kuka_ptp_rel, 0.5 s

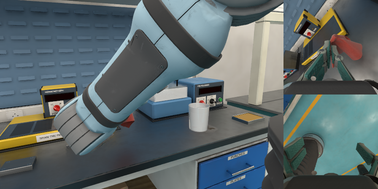R joints 68 22 46 9 -115 -16, 521 -388 184, 0 0 -100, 0 -100 0, 120. L joints 1 50 113 -7 -85 20, 411 557 168, 48 75 -46, 36 -64 -67, 2. Torso joints 346. Camera -171 233 339, 90 37 -21, 37 -93 -4

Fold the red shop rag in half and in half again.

L: PTP_REL {A1 9.37, A2 -0.07, A3 -6.15, A4 10.34, A5 -3.29, A6 -24.82}
L: GRIP(0.0)
